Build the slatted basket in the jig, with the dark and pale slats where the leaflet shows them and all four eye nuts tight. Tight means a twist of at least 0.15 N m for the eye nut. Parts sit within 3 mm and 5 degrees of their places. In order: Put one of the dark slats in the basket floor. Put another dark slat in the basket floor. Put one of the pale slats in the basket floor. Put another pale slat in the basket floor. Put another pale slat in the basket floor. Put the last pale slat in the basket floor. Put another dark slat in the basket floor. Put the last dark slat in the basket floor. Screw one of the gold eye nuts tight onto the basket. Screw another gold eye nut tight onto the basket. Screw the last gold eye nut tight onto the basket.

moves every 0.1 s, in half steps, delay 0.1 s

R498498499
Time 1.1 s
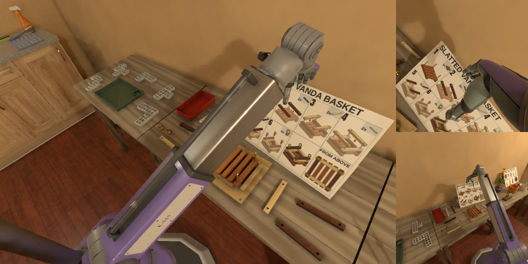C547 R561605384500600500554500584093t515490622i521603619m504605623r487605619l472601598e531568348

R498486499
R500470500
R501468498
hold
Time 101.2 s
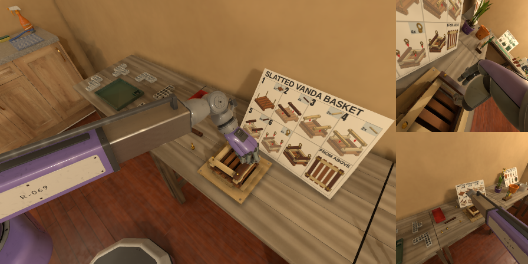C547 R520647356498600499581501441031t515525622i524571623m506571623r491531578l482533570e473592356

R435494579500446500500
R432498584502442501500
R425500587503440500500
R422502587503438500500
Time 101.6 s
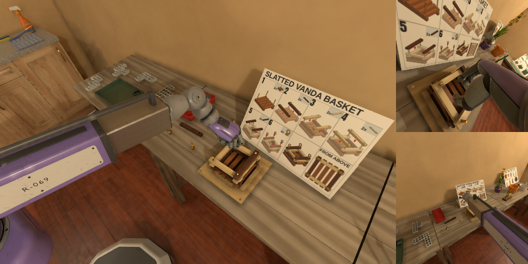C547 R506646373499600498597500477032t515525622i524571623m506571623r491531578l482533570e457592361

R424502588502438501500
R427502588502440501500
R430502590502440501500
R429508592503440502500
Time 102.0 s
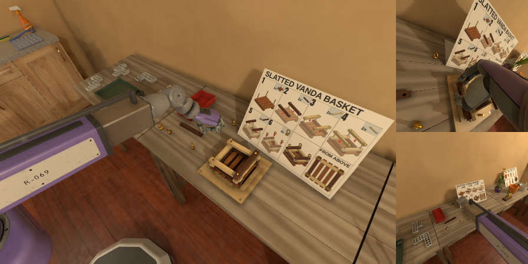C547 R492647389500600498599500516032t515524622i524571623m506572623r491531578l482533570e447592365

R428520586503442502500
R429530577503444502500
R436538575503446502500
R446538567503454502500
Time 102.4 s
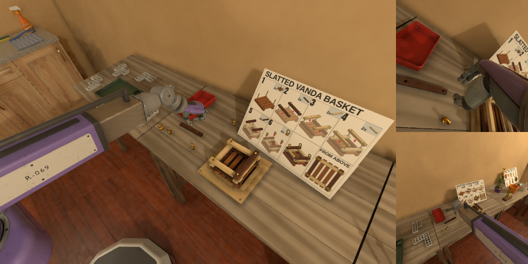C547 R476651408500600498583501556032t515524622i524571623m506572623r491531578l482533570e440595371

R462530549502466501500
R475518528502478501500
R486508512
R495502504502496501500
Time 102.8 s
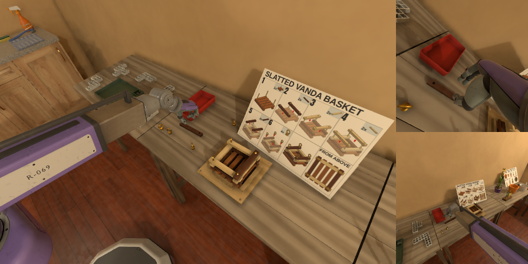C547 R467657419501600499565501576032t515524622i524571623m506572623r491531578l482533570e437601377

R500500500
hold
hold
R502518497
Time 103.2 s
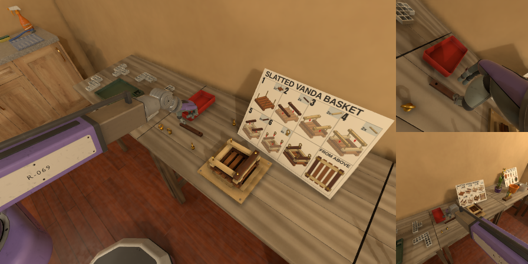C547 R467658420500600499564501577032t515524622i524571623m506572623r491531578l482533570e437601377

R502538497503502500500
R502548497
R501548496t500501500m500499500
R500542497500502500500t500504500i500496500m500496500
